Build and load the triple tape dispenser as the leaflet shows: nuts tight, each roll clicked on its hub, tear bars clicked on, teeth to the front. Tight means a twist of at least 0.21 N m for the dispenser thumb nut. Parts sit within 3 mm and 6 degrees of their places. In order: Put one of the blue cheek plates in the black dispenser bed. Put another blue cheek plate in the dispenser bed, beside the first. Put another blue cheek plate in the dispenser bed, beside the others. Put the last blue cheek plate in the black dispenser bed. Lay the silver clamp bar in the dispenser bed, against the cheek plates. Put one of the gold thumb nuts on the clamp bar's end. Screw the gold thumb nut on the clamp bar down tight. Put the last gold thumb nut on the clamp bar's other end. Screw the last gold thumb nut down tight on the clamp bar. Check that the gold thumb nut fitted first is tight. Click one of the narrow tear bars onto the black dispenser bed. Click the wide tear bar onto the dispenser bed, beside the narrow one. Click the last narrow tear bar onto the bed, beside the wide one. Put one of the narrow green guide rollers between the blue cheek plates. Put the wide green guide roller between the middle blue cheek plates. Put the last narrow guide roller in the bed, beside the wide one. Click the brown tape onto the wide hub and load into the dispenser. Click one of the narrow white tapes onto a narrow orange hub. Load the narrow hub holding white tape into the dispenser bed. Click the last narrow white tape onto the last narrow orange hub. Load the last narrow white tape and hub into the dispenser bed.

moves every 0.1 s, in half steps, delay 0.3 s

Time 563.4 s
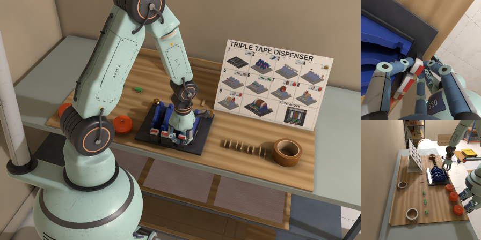C543 R508739477500600500471500404014t500474647i508505647m492505647e477596463

Rt500509496i489494493m511494493
hold
Rt500508497i490494494
hold
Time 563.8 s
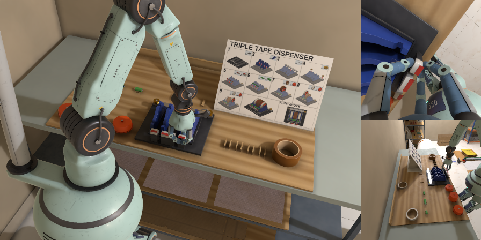C543 R509739477500600500471500404010t500475646i506504646m494504646e477596463

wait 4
Rt500510496i488493492m512493492
R499502502m513493492
R499504502
R500506500
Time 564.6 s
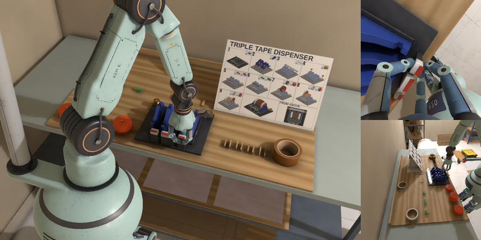C543 R509739477500600500471500404010t500476646i506504646m494504646e477596463

R500506500i487493492
Rt500510497
R500504500
R500504500
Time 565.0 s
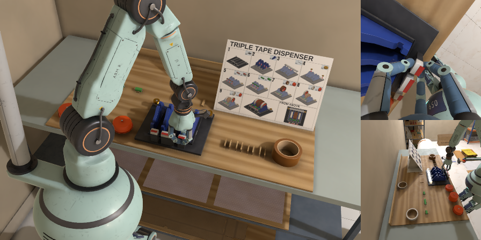C543 R508740478500600500471500404009t500476646i506503645m494503646e478597463

hold
R500504500
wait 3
R500506500
hold
hold
R500502500
hold
hold
R502502501
hold
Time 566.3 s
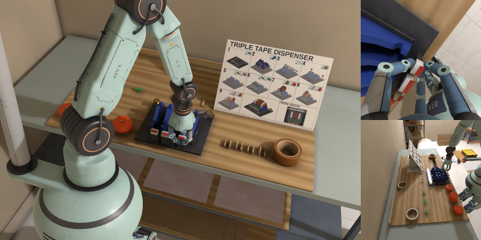C543 R509740478500600500472500404009t500477646i506504646m494504646e478597463

hold
R500502500
hold
hold
hold
hold
R500500500
hold
hold
hold
hold
hold
hold
hold
hold
R499500502
R499498502
R500498500
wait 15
R500498500
R500496500
hold
Rt500510496i487492492m513492492
hold
hold
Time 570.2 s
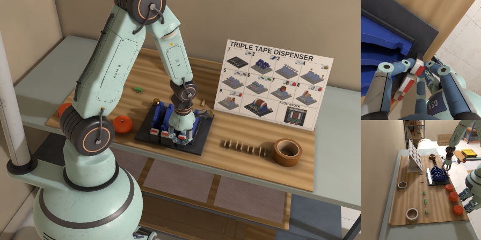C543 R509739478500600499471499404009t500477646i506504646m494504646e477597463

hold
hold
hold
hold
hold
R499496502
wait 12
R499494502
hold
hold
R500500500
hold
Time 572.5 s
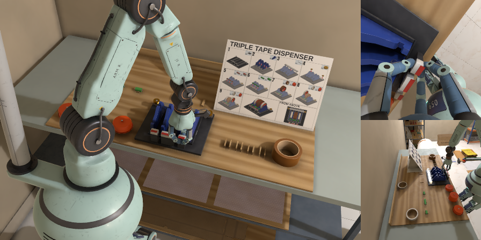C543 R508739478500600499471499404009t500477646i506504646m494504646e477597463

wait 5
R500502500
hold
hold
hold
